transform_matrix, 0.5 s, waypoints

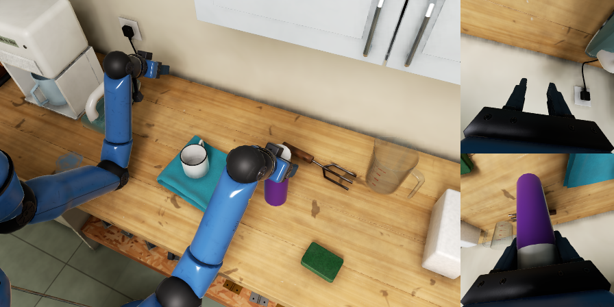R 677 188 234, 53 37 -77, -58 81 -1, 64. L 471 682 209, 48 57 -67, -76 64 0, 42. Camera 434 -278 1001, 14 57 -81, 94 -33 -6
right matrix: -0.621 -0.582 0.525 0.677 -0.449 0.813 0.370 0.188 -0.643 -0.005 -0.766 0.234; gripper: 0.064
left matrix: -0.430 -0.765 0.480 0.471 -0.512 0.644 0.568 0.682 -0.743 -0.001 -0.669 0.209; gripper: 0.042

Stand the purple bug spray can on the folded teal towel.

right matrix: -0.547 -0.698 0.463 0.604 -0.532 0.717 0.451 0.288 -0.646 0.000 -0.763 0.222; gripper: 0.054
left matrix: -0.430 -0.765 0.480 0.470 -0.512 0.645 0.568 0.682 -0.744 -0.002 -0.668 0.210
